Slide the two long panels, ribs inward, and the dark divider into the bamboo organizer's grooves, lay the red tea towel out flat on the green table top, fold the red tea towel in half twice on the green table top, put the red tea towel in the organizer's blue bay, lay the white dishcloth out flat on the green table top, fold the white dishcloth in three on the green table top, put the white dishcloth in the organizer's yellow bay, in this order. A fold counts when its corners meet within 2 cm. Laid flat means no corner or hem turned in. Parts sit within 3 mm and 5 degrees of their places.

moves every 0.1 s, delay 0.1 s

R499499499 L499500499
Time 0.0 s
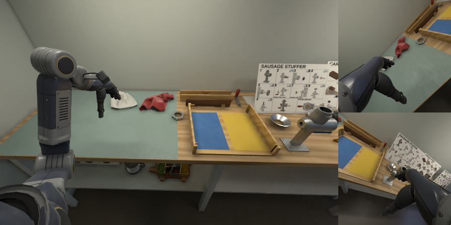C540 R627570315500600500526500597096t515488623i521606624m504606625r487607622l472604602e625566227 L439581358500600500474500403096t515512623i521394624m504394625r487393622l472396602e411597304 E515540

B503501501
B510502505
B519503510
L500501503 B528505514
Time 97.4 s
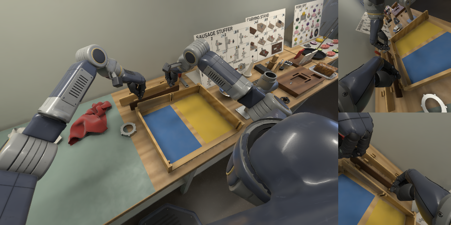C550 R500606383500600500444500583000t513558614i521548620m503558622r488570622l472572610e577583321 L464604361499600500418499442000t516443619i525455623m504450624r488449622l473447609e416574279 E470550

Ri501528505m500519503r500512500l501511499
Rt502478501i499514500m501512500l500507499 Li495509495
Rt502489500l500505500 Lt503485491
Li495510495
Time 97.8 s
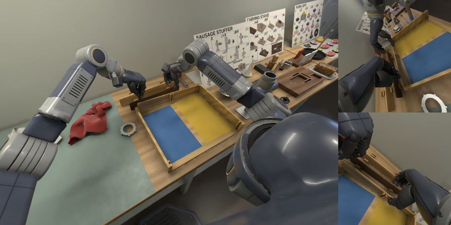C550 R500606383499600500445500583051t514514624i521580625m504580625r488582622l472584609e576583321 L464604361499600500418499442000t516443619i524455623m504450624r488449622l473447609e416574279 E470550

hold
Rt500501500i500499500m500498500r500498500l500498500 Li496510495
R498500497 L499500498i498513494
R495500496t500503500i500498500m500499500l500499500 L499501499500501500500
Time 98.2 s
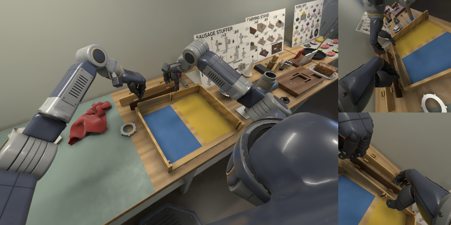C550 R500606383499600500445500583052t515513624i521581625m504580625r488581622l473583609e576583321 L464604361499600500418499442000t514443618i520453624m504450624r488449622l473447609e416574279 E470550

R490500494500501499500t500505500i500495500m500495500r500495500l500496500
R487500491t500506500i500493500m500494500r500493500l500494500 L500502499501501499500
R484500489500501500500t500501500i500499500m500499500l500494500 L500503499501502499500
R483502488500502500500t501510499i500495500m500498500r500495500l500494500 L500503499500502500500i499513493
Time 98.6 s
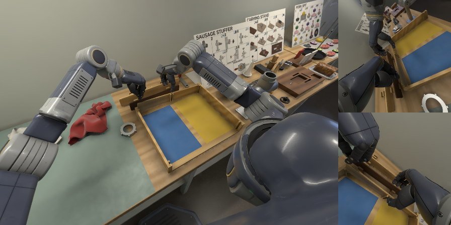C550 R495607380500600500446500584042t515518624i521575625m504575625r488574622l473577609e574584323 L464605361500600500417500444000t513443618i520452624m504450624r488449622l473447609e417575279 E470550

R483502487500502500500t500504500i500495500m500495500r500496500l500497500 L501502500500502500500
R482501487500502500500t500511500i500488500m500488500r500488500l500490500e490498506 L501503500
R483501488500502500500t499509500i500488500m500488500r500488500l500488500 L500503499500501500500
R484501489500502500500t500504500i500493500m500495500r500494500l500494500 L499504499500502500500
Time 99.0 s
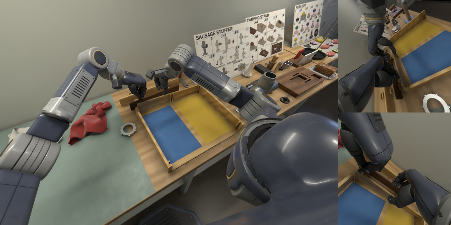C550 R487608375500600500449500586022t515528624i521565626m504566625r487563622l472567610e569584325 L464607362500600500416500446000t514443618i521453623m504450624r488449622l473447609e418575279 E470550

R487503490t500503500i500494500m500495500r500494500l500494500 L500504499
R490505492t500503500i500494500m499495500r500495500l500494500 L500505499501501500500
R493507494i500494500r500494500 L499505499
R496507496t500504500i500494500m500495500r500494500l500494500 L499505499
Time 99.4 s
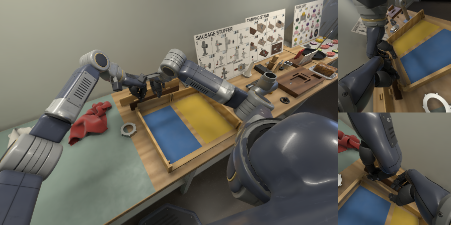C550 R483611372500600500449500586011t515532624i521557626m504559625r487556622l472559610e567585326 L464610362500600501415501448000t514443618i521453623m504450624r488449622l473447609e419576279 E470550

R498506498t500504500i500494500m500495500r500494500l500494500 L499504499
R499505499t500504500i500494499m500495500l500495500 L500503498
Rt500505500i500496499m500495500
Rt500505500m500495500
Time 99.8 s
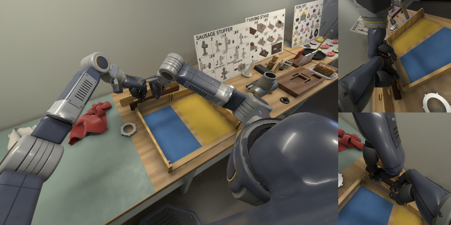C550 R482613372500600500449500586001t515537624i521551625m504554625r487551622l472554610e566587325 L464611362500600501415501448000t514443618i521453623m504450624r488449622l473447609e419576279 E470550

Rt500505500
Rt500505500
Rt501508498i499496499m500498499
Rt502518492i499490496m501495497
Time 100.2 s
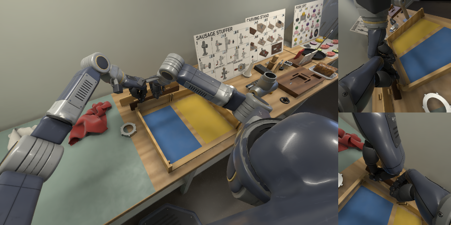C550 R482613372500600500449500586000t515541625i521552626m504550625r488551622l472553610e566587325 L464611362500600501415501448000t514443618i521453623m504450624r488449622l473447609e419576279 E470550

Rt503526487i499485493m501493496
Rt504530484i498482491m501492496
Rt504528485i496483492 L500498498
Rt504522488i494487494
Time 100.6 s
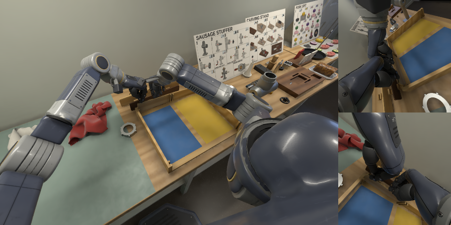C550 R482613372500600500449500586000t515550621i523548624m504550625r488551622l472553610e566587325 L464611362500600501415501448000t514443618i521453623m504450624r488449622l473447609e419576279 E470550

hold
Ri496486493
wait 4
R500500498 L499501499
R500501499 L499502499
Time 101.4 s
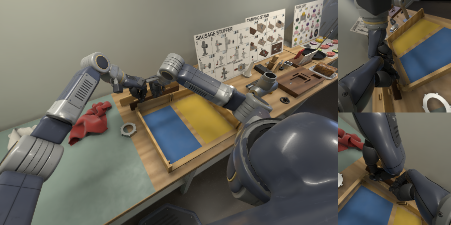C550 R482613372500600500449500586000t515550621i524547624m505550625r488551622l472553610e566587325 L464611362500600501415501448000t514443618i521453623m504450624r488449622l473447609e419576279 E470550

R499503499 L500504498
R499505499 L500506498
R499505499 L500507498
R499507499i496488494e500500500 L500506499
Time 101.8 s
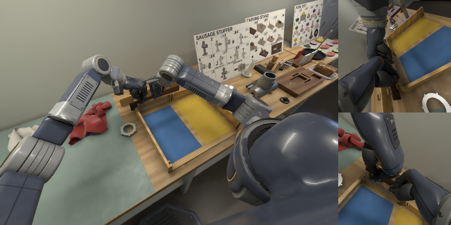C550 R482614372500600500449500586000t515550621i523546624m505550625r488551622l472553610e566588325 L464614363500600501415501448000t514443618i521453623m504450624r488449622l473447609e419578279 E470550

R499509499 L500507499
R499511499 L500509499
R500513500i497488494 L499510499
R500514501i498488494 L499511499
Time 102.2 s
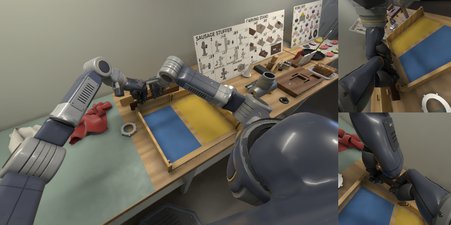C550 R481615374499600501449499586000t514550621i522545624m504549625r488551622l472553610e566588326 L464614364501600502415502448000t514442618i521453623m504450624r488449622l473447609e419579280 E470550

hold
hold
hold
L500511500
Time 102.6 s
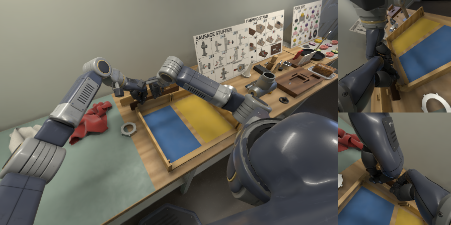C550 R481615374499600501449499586000t513550621i520545623m504550624r488551622l472553610e566588327 L464614364501600503415502448000t514442618i521453623m504450624r488449622l473447609e419579280 E470550

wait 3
R502514500 L500512500
R502516500 L500514500
R502517500 L500516500
R502519500498501499500 L500518500
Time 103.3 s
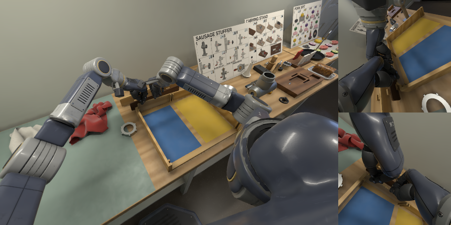C550 R481615374499600502449498586000t513550621i520545623m504550624r488551622l472553610e566588327 L464614364501600503415503448000t514442618i521453623m504450624r488449622l473447609e419579281 E470550

R502521501 L500520500
R501523501 L500521500
R501521502 L500519501
R501503500 L501502500
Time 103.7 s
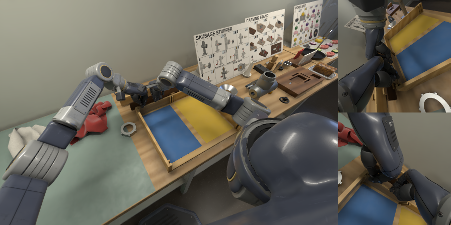C550 R481620372500600499450500586000t513550621i520546624m504550624r488551622l472553610e566590323 L464620362500600501415501448000t514442618i521453623m504450624r488449622l473447609e420581277 E470550

R502502496
L500499496
hold
Rt506521488
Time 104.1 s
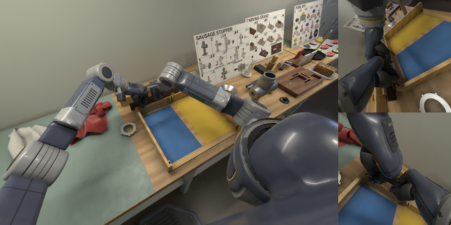C550 R482621373500600500450500587000t513550621i520546624m504550625r488551622l472553610e567590324 L465620362500600501415501448000t514442618i521453623m504450624r488449622l473447609e420581278 E470550

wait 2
R500503498 L500500499
L500501499
R500505498 L500503499
R500506498 L500505498
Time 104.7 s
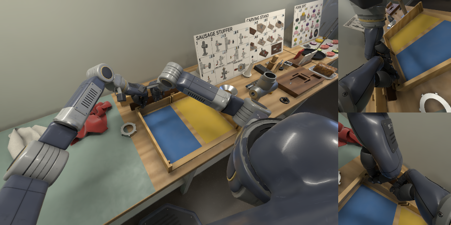C550 R482621373500600500450500587000t513550621i520546624m504550624r488551622l472553610e567590323 L465621363500600501415501448000t514442618i521453623m504450624r488449622l473447609e420581278 E470550

R501508497 L499505498
R501509497 L499504499
L499505499
hold
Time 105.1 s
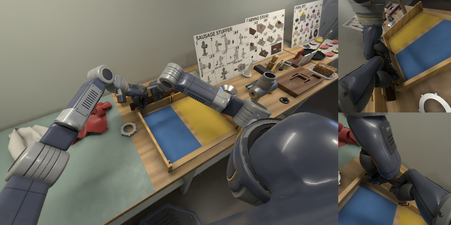C550 R482621373499600501450499587000t513550621i520546624m504550624r488551622l472553610e567591324 L465622363501600502415501448000t514442618i521453623m504450624r488449622l473447609e420582278 E470550

R500510498 L499506500
hold
hold
R501506497 L499502500e499496501
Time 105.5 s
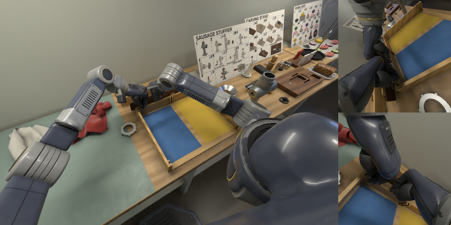C550 R482621374499600501450499587000t513550621i520546624m504550624r488551622l472553610e566591324 L465622363501600502415501448000t514442618i521453623m504450624r488449622l473447609e420582279 E470550

R501502497 L499498500
R500495497 L499490499
R500487497 L499482498
R501480498 L500477497
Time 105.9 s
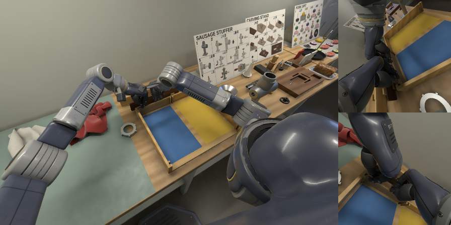C550 R482619372500600499450500587000t513550621i520546624m504551625r488551622l472553610e566590323 L464618362500600501415501448000t514442618i521453623m504450624r488449622l473447609e419580278 E470550

R503479499e501487507 L500478497
R508483503t505514493i499492496m500494497r500501500l500501500 L500482498t504494497i499507497m501504498r500499500l500499500
R514486509t503499500i500503500m500500499r500504500l500503500 L500486498t502509503i500498500m500498500r500496500l499496500
R520490513t503486503i501507500m500507500r500507500l499508500 L500491499t501521506i500489502m500492501r500493500l500495500
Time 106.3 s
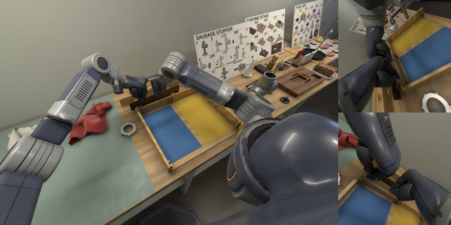C550 R487611375500600500450500587000t512550621i520548624m503552625r488553622l472555610e569585325 L465610362500600501415501448000t514443618i521453623m504449624r488447622l472445609e419576279 E470550

R525493514t503487504i501509502m501505501r500505500l500504500 L500495499t501520506i500491502m500494501r500495500l500495500
R527495514t503482504i500511502m501508501r500507500l500506500 L500495498t501524507i500487502m500492501r500493500l500494500
R528496514t503485504i500511502r500504500e514496493 L500495498t501522507i500489503r500497500
R526495513t503487502i500510501m500506500r500506500l500506500 L499495498t501526507i500486503m500491501r500494500l500493500
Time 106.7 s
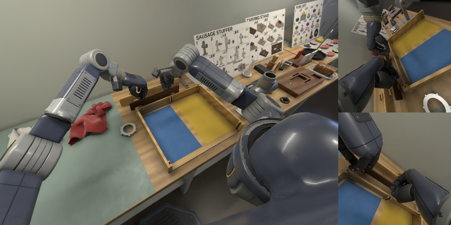C550 R497609381500600500450500587007t515536624i521557625m504559625r488560622l472562610e575584322 L465608362500600501415501448000t514444616i521452621m504447623r488440622l472439609e419575279 E470550

R524495512t500496500i500505500m500503500r500502500l500503500 L499496498t501524508i500487504m500492503r500498500l500497500
R518496509t500495500i500504500m500504500r500504500l500504500 L499497499t501527509i500484504m500490503r500496500l500496500
R511498505r500502500 L499498499t501526509m500490503
R505499502i500502500
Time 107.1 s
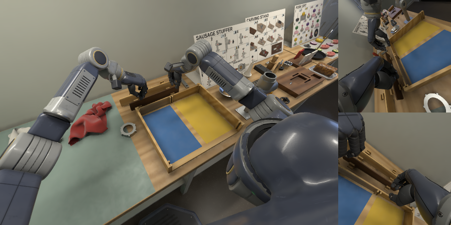C550 R506608386500600500450500587018t515530624i521563625m504564625r487564622l472566610e578584320 L464607362500600501415501448000t514444616i521452621m503446622r488436622l472434609e418574279 E470550

Li501484505m500490503
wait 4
L500499498
hold
hold
hold
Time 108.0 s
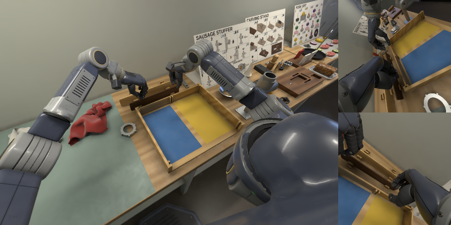C550 R506608386500600500450500587020t515529624i521564625m504564625r487565622l472567610e578584320 L464607362500600501415501448000t513445616i521451621m503443623r488435622l472433609e418574279 E470550

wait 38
Ri500501500m500501500r500501500l500501500 Lt502523509i500487505m500495503r500502500l500502500
R500498500 L499500499500497500500t502527509i500483505m500491503r500499500l500499500
R499498502t500497500i500503500m500503500r500503500l500503500 L498500501500494500500t502525508i500485504m500493502r500499500l501500500
R498499505501499500500r500503500 L495500503501490499500t502530508i500481504m500490502r500494500l500494500
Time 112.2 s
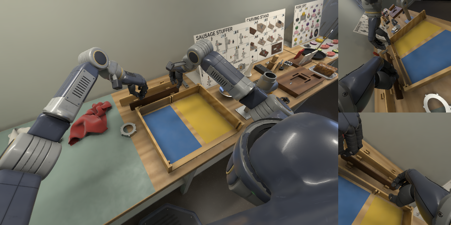C550 R506607387500600500450500587022t515528624i521566625m504566625r487566622l472568610e578583320 L464607363500600501417500444000t512454620i521447623m503438625r488435622l472433609e418575279 E470550

R498500508501498500500t500495500i500504500m500504500r500505500l500504500 L493500505501486499500t503517505i500489503m501498501r500501500l500500499
R497500509501498501500i500503500m500503500 L492500506501484499500t501512501i500490501m501492501r500493500l500493500e493500497
R497499509502499501500t500496500i500504500m500504500r500504500l500504500 L493500506501483500500t500503500i500497500m501497500r500498500l500498500
R497500509502499501500t500496500i500504500m500504500r500503500l500504500 L493500506501483500500t500510500i500490500m500490500r500490500l500490500
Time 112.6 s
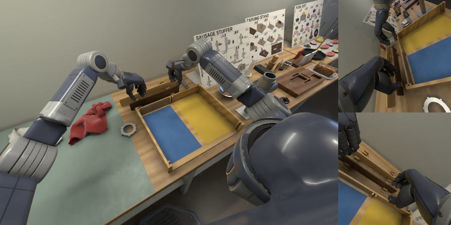C550 R505608391499600501448498585031t515524624i521570625m504570625r487571622l472573610e576583321 L461608366501600502433502426030t515475625i521431626m504431626r487430622l472428609e415576277 E470550

R497500510501498501500t500496500i500504500m500504500r500504500l500504500 L494501506501483499500t500502500i500498500m500498500r500499500l500499500
R497499510501498500500t500496500i500504500m500504500r500504500l500504500 L493501506501483499500t500509500i500491500m500491500r500492500l500492500
R496498509t501496500i500504500m500504500r500504500l500504500 L492500506501483499500t500503500i500498500m500498500r500498500l500498500
R496499509502499501500t501495500i500504500m500504500r500504500l500504500 L493499506501483499500t500510500i500490500m500490500r500490500l500490500
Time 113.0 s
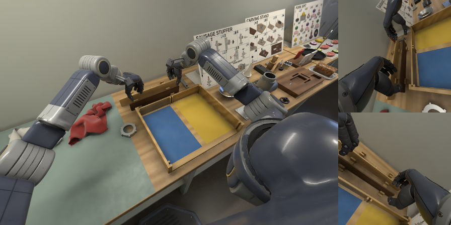C550 R503608396499600502446497584041t515519624i521575625m504575625r487576622l472578610e574583323 L458608369502600503454504411044t515483625i521423626m504423626r487423622l472421609e413577276 E470550

R497500510502498501500i500503500m500503500 L493500506501483500500i500493500
R497501510501498501500 L494501507502483500500
R496500510501499501500t500501500i500499500m500499500r500499500l500500499e494496506 L493501508502483500500t500500499i500501500m500501500r500500499l500501500
R495502510502499501500i500499500m500499500r500499500 L493503509501483500500t500499500r500502500e504495504
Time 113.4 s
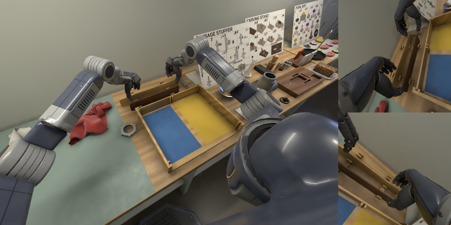C550 R502608401497600504444495583047t515516624i521578625m504578625r487578622l472580609e571582325 L455609373501600506479506402057t515489624i521417626m504417626r487417622l472414609e414577277 E470550

R495504510502498501500t500501500i500500501r500498500l500498500 L493503509502483500500t500496500i500504500m500504500r500504500l500503500
R495503510501498501500t500505500i500498500m500499500 L493503510502483500500t500495500i500501500m500501500l500503500
R495502510501498501500t500503501i500497500m500497500r500497500l500497500 L493504510501483500500t501488499i500504499m500502499r500505500l500505500
R495503510502498500500t500506499i500496499 L493504509501483501500t501500500i500501500m500501500
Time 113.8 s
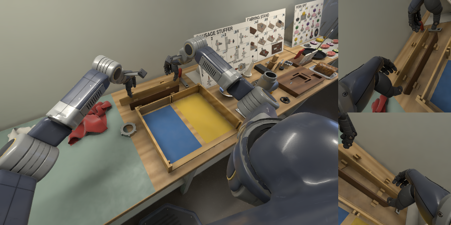C550 R500610407495600506441493581041t515519624i521576625m504576625r487576622l472578609e568581327 L452610378499600507505507400047t515483624i521421625m504420625r487421622l472419610e418574279 E470550

R495504511502498500500t500501500i500497500m500497500r500497500l500498500 L493504509502483501500t500492499i500506499m500504499r500505500l500505500
R494504510502498501500t500505500i500497500 L493505509502483500500t499499500i500503500m500503500l500501500
R495505508t499500501m500498500r500498500l500498500 L493506509502484500500t499497500i500505500m500505500r500504500l500504500
R496508505501499501500t500503500i500498500 L495508507501488501500i500503501m500504501
